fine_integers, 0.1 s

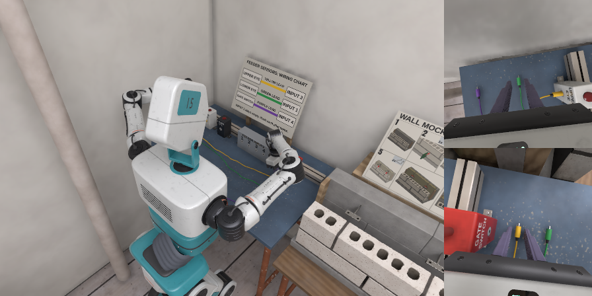R 560 -125 16, 0 -29 -96, -100 -2 0, 34. L 491 531 109, 1 29 -96, 100 -3 0, 34. Base. Camera -391 -615 1130, 55 52 -66, 69 -72 0
56018,-12497,1629,20791,-20467,3093,3391,49116,53065,10904,-20924,-20353,-3177,3450,0,0,0

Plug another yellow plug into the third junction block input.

56038,-12496,1525,20804,-20480,3090,3391,49111,53067,10907,-20923,-20354,-3177,3450,-6,-1,3
